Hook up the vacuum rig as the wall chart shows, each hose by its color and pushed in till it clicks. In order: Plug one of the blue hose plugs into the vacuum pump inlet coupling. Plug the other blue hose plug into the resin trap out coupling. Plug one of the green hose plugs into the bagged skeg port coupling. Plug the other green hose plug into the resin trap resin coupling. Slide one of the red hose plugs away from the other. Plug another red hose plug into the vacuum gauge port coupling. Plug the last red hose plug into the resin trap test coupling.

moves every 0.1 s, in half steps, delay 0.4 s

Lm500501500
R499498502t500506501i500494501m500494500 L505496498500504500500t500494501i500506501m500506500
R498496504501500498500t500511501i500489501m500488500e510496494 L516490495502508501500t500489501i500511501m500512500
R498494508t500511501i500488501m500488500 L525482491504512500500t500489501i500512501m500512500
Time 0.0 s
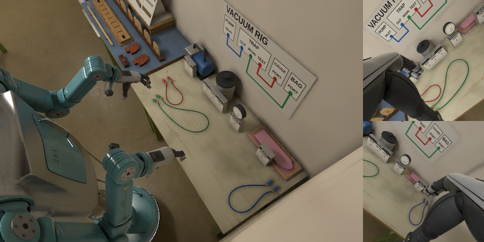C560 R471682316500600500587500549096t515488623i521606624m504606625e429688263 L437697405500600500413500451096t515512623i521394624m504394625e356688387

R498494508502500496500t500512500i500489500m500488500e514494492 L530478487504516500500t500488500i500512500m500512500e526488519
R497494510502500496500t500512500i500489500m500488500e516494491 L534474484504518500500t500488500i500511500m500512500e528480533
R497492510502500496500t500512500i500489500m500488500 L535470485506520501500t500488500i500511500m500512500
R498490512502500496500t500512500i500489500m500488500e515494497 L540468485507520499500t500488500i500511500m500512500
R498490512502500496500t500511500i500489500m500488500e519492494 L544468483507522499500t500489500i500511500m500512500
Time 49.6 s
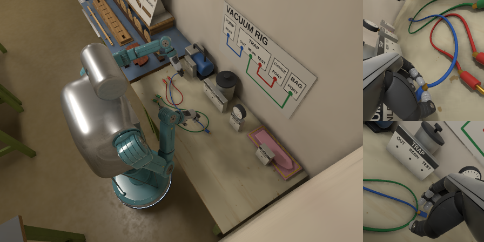C560 R492768405506600503587493548033t515523624i521571625m504571625e456778348 L479784505516598509450500587004t518468607i518441608m506456567e395746507

L504500502
hold
hold
hold
hold
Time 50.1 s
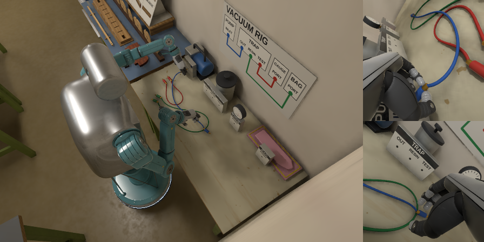C560 R492768405506600503587493548033t515523624i521571625m504571625e456778348 L484785507517598509451500587004t518468607i518441608m506456567e400745506

L502500501
hold
L502500501
L502500501
L504500500
hold
L502500501
L502498501
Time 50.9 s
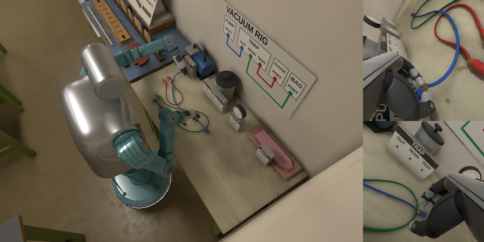C560 R492768405506600503587493548033t515523624i521571625m504571625e456778348 L484785507517598510450500587004t518468607i518441608m506456567e400745506

L502498501
L502500501
L502502501
L504500502
L504500502
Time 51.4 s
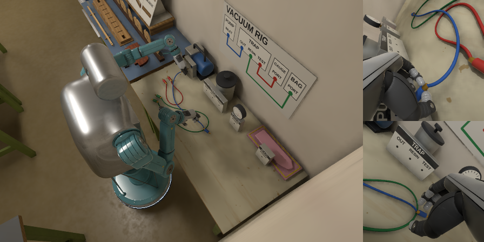C560 R492768405506600503587493548033t515523624i521571625m504571625e456778348 L485785508517598510450500587004t518468607i518441608m506456567e401745506

L504500502
hold
L502500501
L502500501
L504500502
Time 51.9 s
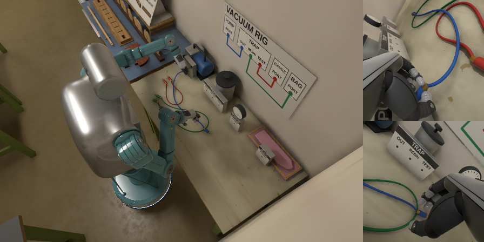C560 R492768405506600503587493548033t515523624i521571625m504571625e456778348 L486785508517598510450500587004t518468607i518441608m506456567e402745506

L504500502
L504500502
L504500502
L500500500
hold
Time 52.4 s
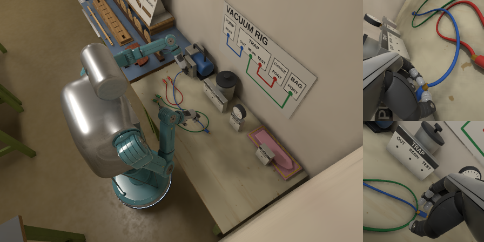C560 R492768405506600503587493548033t515523624i521571625m504571625e456778348 L486785508517598510450500587004t518468607i519441608m506456567e402745506

L500500500
hold
hold
hold
L501500498
Lt499497498i500504498
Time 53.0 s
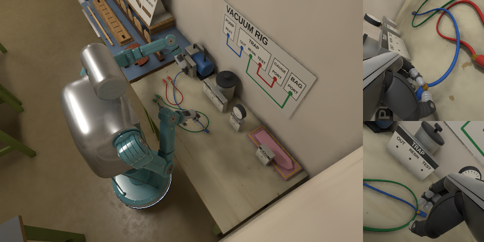C560 R492768405506600503587493548033t515523624i521571625m504571625e456778348 L486785508517598510450500587004t518468607i519441608m506456567e403745506

Lt500496498i501505498m500500498
Lm500500497
Lt500495498i501506498
Lm500499498
hold
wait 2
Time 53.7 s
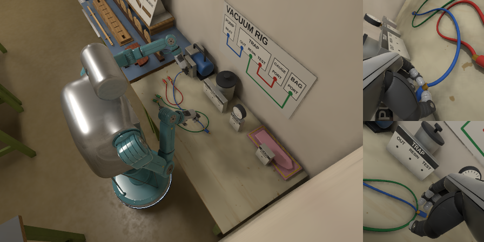C560 R492768405506600503587493548033t515523624i521571625m504571625e456778348 L486785508517598510450500587004t518467607i519441608m506456565e403745506

hold
L499500502
hold
L499500502
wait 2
Lt500493496i502507496m500500499
L501500503i502508496
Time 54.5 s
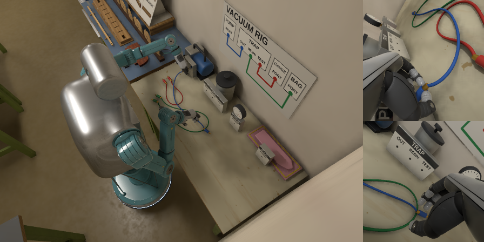C560 R492768405506600503587493548033t515523624i521571625m504571625e456778348 L486785508517598510450500587004t518467607i518442608m506455563e403745506

L503498504
L504498502
L504498502t500492496i500509495
L505500503t500491495i501510494
L505500503t501489494i502512493
L505500503t501487494i503513493
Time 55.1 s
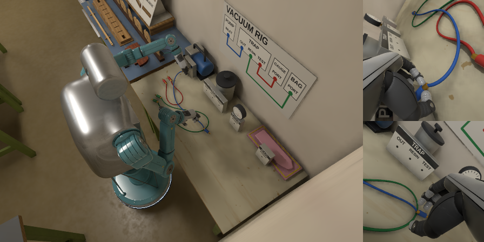C560 R492768405506600503587493548033t515523624i521571625m504571625e456778348 L486785509517598510450500587003t518467606i519442608m506455563e403744506

L505500503t501486493i503515491
L504500505t501484492i503516490
L504500505
L505500503
hold
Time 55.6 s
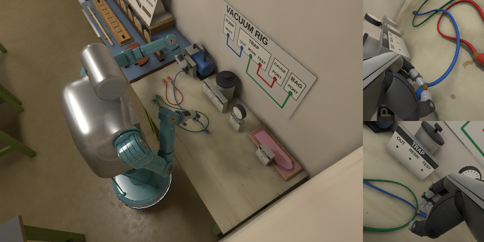C560 R492768405506600503587493548033t515523624i521571625m504571625e456778348 L487785509517598510450500587003t518466606i518442607m506455563e404744506

L507500504
hold
L509500505
hold
L509500505
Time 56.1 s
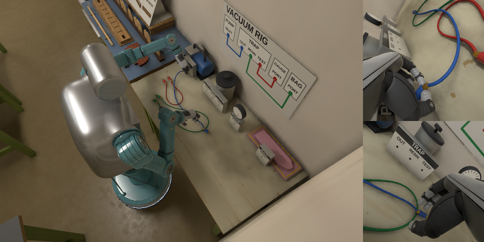C560 R492768405506600503587493548033t515523624i521571625m504571625e456778348 L487785509517598510450500587003t518466606i520442607m506455563e404744506

L509498505
L502500501500500500500
hold
hold
hold
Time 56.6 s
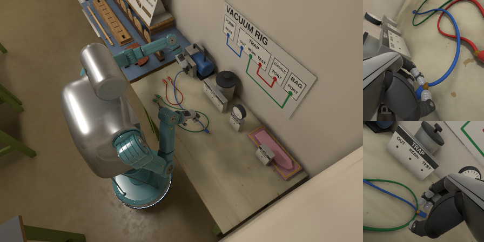C560 R492768405506600503587493548033t515523624i521571625m504571625e456778348 L488785510517598509451500587003t518466606i520442607m506455563e405744505

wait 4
L504498500
L506498501
L507498504
hold
L509498505
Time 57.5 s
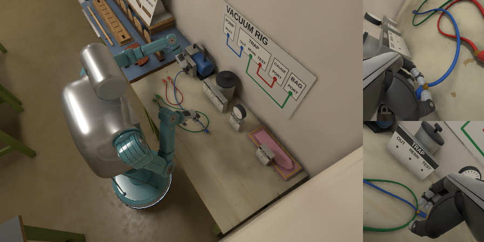C560 R492768405506600503587493548033t515523624i521571625m504571625e456778348 L488785510517598510450500587003t518466606i520442607m506455563e405744505

hold
L511498506
hold
L511500506
L511500506
L511498506
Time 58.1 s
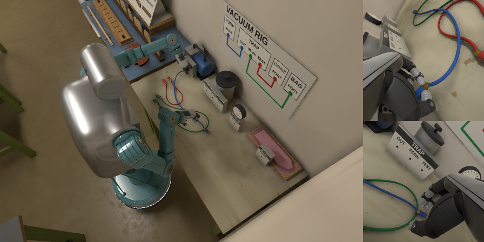C560 R492768405507600503587493548033t515523624i521571625m504571625e456778348 L488785510516598509451500587003t518466606i520442607m506455563e405743505

hold
L509500505
L511500506
hold
hold
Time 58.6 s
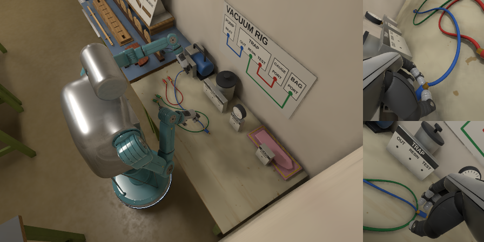C560 R492768405506600503587493548033t515523624i521571625m504571625e456778348 L489785510516598509451500587003t519466606i520442607m506455563e406743505

L507498504
hold
L504498505
L504498502
L504498502
Lt501485492i502516490
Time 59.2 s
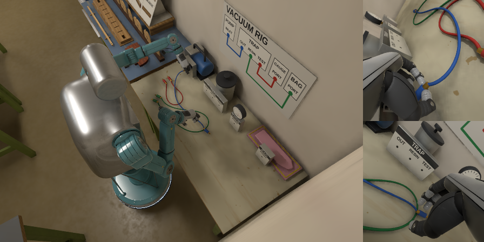C560 R492768405507600503587493548033t515523624i521571625m504571625e456778348 L489785510516598509451500587003t519466606i520442607m506455563e407743505

L504498502
L503498504
L503498504
hold
hold
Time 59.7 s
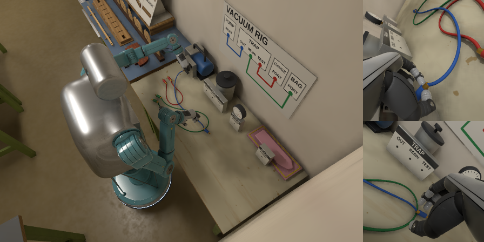C560 R492768405506600503587493548033t515523624i521571625m504571625e456778348 L489785510517598510451500587003t519466606i520442607m506455563e406743505

L501498503
hold
L499498502
hold
L497498501
L496498500
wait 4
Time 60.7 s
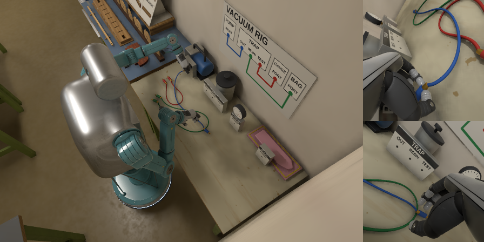C560 R492768405506600503587493548033t515523624i521571625m504571625e456778348 L489785510517598509451500587003t518466606i518442608m506455563e406743505

hold
Lt501492497i502509495
L499498502t501500500i500501500
Lt500501500i500499500
L500500500t500502500i500499500
Lt500502499i500499499
L498498499t500503500i500498499
L493488496t500507501i499492499m500501504
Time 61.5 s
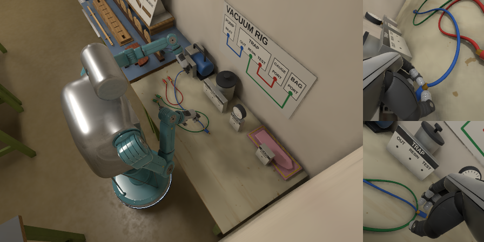C560 R492768405506600503587493548033t515523624i521571625m504571625e456778348 L488785510517598509450500587004t518467607i518441608m506455563e405743505

L489476494t500505501m500502507
L486470493t499502500i499496500m500502507
L486472493m500500506
L486480493500498500500m500500505
L487490491500496500500
L486494488499492502500m500500502
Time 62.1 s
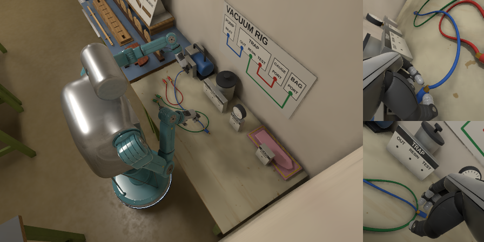C560 R492768405506600503587493548033t515523624i521571625m504571625e456778348 L487782509517598510450500587014t518474607i517433607m506456566e404743506

L487494486497488501500
L489494483498484499500
L487494482500480500500
L488494480500476500500
L488496476500472500500
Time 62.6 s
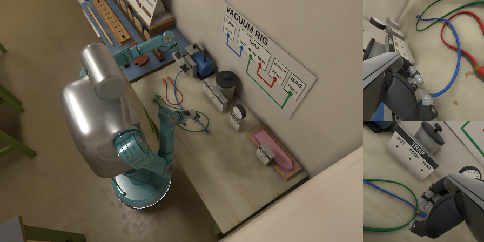C560 R492768405506600503587493548033t515523624i521571625m504571625e456778348 L484778507516598510449500586014t517474607i517432608m506457574e399744508

L488498476500468500500
L489496474500466500500
L489496474500464500500
L489498474498464499500
L486500475498466499500
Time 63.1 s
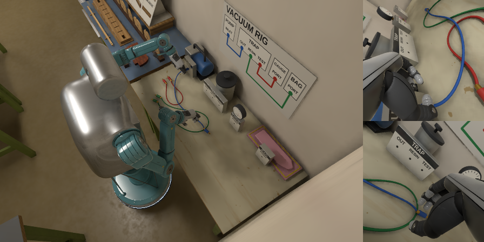C560 R492768405506600503587493548033t515523624i521571625m504571625e456778348 L480776502514598513432500573014t517474607i517432608m506457574e391746508

L485500476500466500500
L484498478500468500500
L484498478500470500500
L483500480500470500500
L484500478500470500500
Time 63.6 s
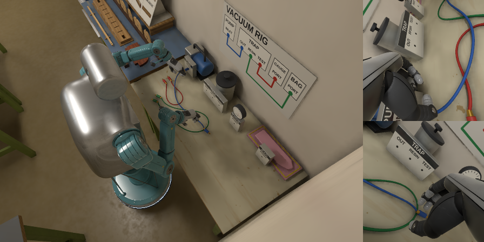C560 R492768405506600503587493548033t515523624i521571625m504571625e456778348 L477775495509598516412500548014t517474607i517432608m506457574e385749507

L484500478500470500500
L483500480500470500500
L483502480499468502500
L485502481499470502500
L485502481500470500500
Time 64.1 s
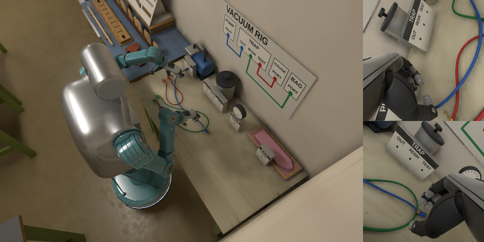C560 R492768405506600503587493548033t515523624i521571625m504571625e456778348 L472775489504598519402501521014t517474607i517432608m506457574e383753505

L483502482500470500500
L483502482500470500500
L486500484500470500500
L486500484502472501500
L484502483501472503500
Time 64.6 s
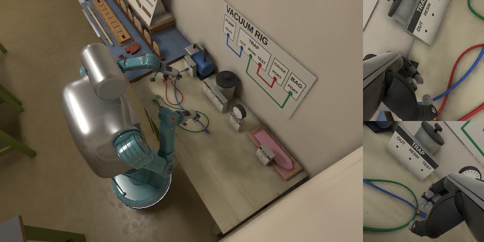C560 R492768405506600503587493548033t515523624i521571625m504571625e456778348 L468775484499598519400500492014t517474607i517432608m506457574e384758500

L484502483500472500500
L485502485500474500500
L487502486500474500500
L489502483500476500500e523496499
L494500481500480500500e533434565
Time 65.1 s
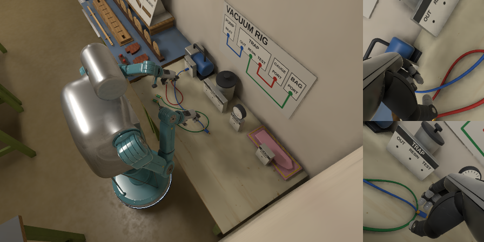C560 R492768405506600503587493548033t515523624i521571625m504571625e456778348 L464775480494598518406500466014t517474607i517432608m506457574e388763494

L491502491500482500500e540394596
L486506501499480502500e536398578
L486506497498480504500e540410553
L489502492499480502500e546412538
L489500492497480501500e546420524
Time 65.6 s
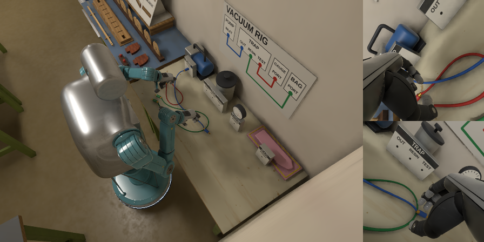C560 R492768405506600503587493548033t515523624i521571625m504571625e456778348 L461776474491598516416501446014t517474607i517432608m506457574e394760496

L489502492497480501500e542430515
L490502493499482502500e536446505
L492502494500484500500e530458500
L491502495499486502500e525468500
L493502496499488502500e520476497
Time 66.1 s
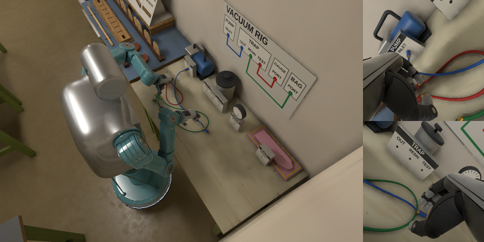C560 R492768405506600503587493548033t515523624i521571625m504571625e456778348 L457777473488598514427501431014t517474607i517432608m506457574e404736510

hold
hold
hold
hold
Ri500501500
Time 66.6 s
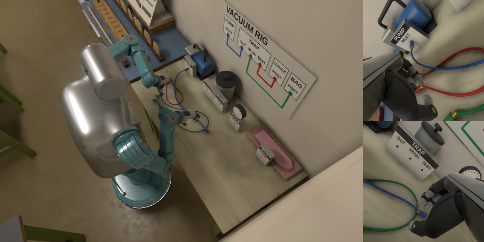C560 R492768405506600503587493548033t515523624i521571625m504571625e456778348 L455778472485598512438500422014t517474607i517432608m506457574e412725511

Rt500495501i499507501m500494497
Rt500483502i497519502m501479483
Rt501474500i496525500m501475466
Rt501473498i496524497m501482459
Rt501481497i498516496m501492472
Rt500490498i498509498m501498485
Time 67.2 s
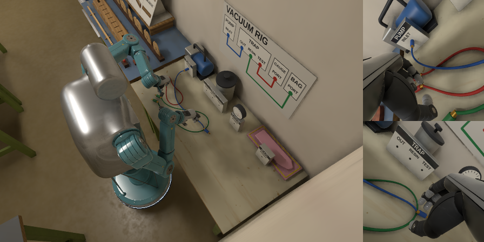C560 R492768405506600503587493548035t515522624i521573626m504570625e456778348 L455778472485598512438500421014t517474607i517432608m506457574e412725511

Rm501500493
hold
Rm500500498
hold
hold
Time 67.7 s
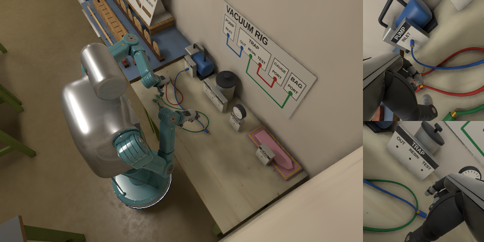C560 R492768405506600503587493548069t516489623i516605624m506543579e456778348 L455778472485598512438500421014t517474607i517432608m506457574e412725511

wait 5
Ri500497501
R507506499498498499500t500505501i500488502
R512512499496496498500t500511501i500483498
R517516498494494499500t500512501i500486495e513500484
R522518498494494499500t500511499i500489488e523496478
R526518498492494498500t500510493i501488485e531492471
R526520498492492498500t500512486i501489489
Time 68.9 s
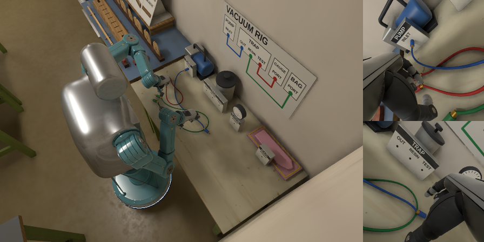C560 R493769405507600503587493549064t515491624i515597625m506543574e456777348 L454778472485598512438500421014t517474607i517432608m506457574e412725511

R528522499492492498500t500511484i501490495
R528522499492492498500t501510489i501491499
R529522497493492496500t501511495i501495500
R529522497493490496500t501510498i500497500
R529522497490490497500t500502498i501494498m500500499
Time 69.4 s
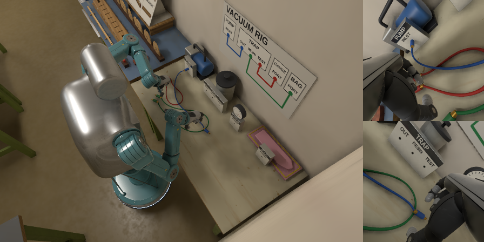C560 R499774404508600496584495555032t516512615i516575608m506543574e461776342 L455777472485598512438500421014t517474607i517432608m506457574e412724511

R530522500492492498500t500497500i500499500m500501500
R528520499492494498500t500499500m500500501
R524516497495494497500t500503500m500500501
R519514499495494497500t501505500
R514512499496494498500t500505499i501495498m500500498
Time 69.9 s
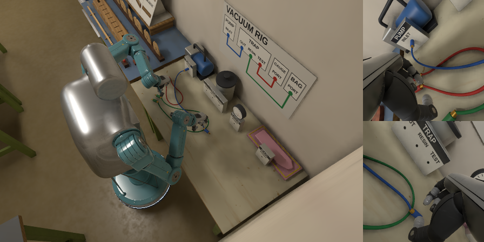C560 R507780404511599489579498562016t517523606i518566607m506543574e465775338 L455778472485598512438500421014t517474607i517432608m506457574e412725511

R509506500t500502500i500500499m500500499
R503502499498500499500i500501500
R500500500m500500501
R499500502500500500500t500499500
hold
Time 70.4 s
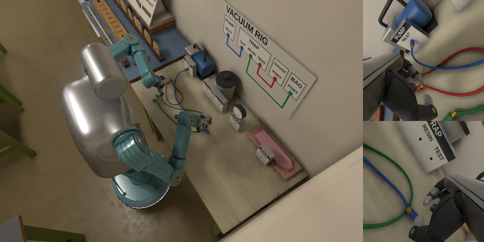C560 R513783403514598485575500566012t517527606i518565607m506544574e467774336 L455778472485598512438500421014t517474607i517432608m506457574e412725511

R503504499
R503510499502498501500
R503512499
R503512499501498503500
R504512497
R504512497502498501500
